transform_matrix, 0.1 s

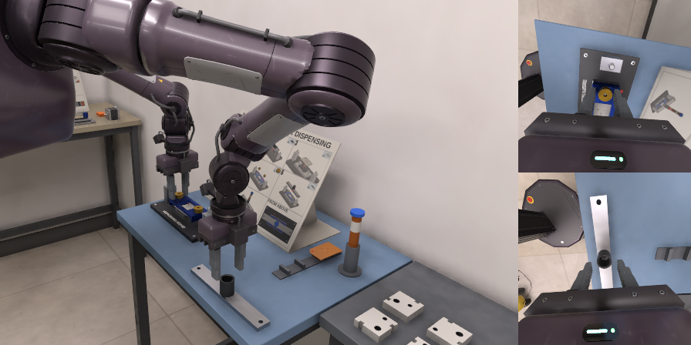R 309 -288 70, 1 0 -100, 91 -40 0, 46. L 577 36 60, 0 1 -100, 93 -36 -1, 33. Base. Camera -319 -656 565, 84 41 -36, 45 -89 4
right matrix: 0.404 0.915 0.007 0.309 0.915 -0.404 0.004 -0.288 0.006 0.005 -1.000 0.070; gripper: 0.046
left matrix: 0.360 0.933 -0.004 0.577 0.933 -0.360 0.007 0.036 0.005 -0.006 -1.000 0.060; gripper: 0.033
base: 0.000 0.000 0.000

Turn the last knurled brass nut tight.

left matrix: 0.059 0.998 -0.003 0.578 0.998 -0.059 0.003 0.036 0.002 -0.003 -1.000 0.059
base: 0.000 0.000 -0.001
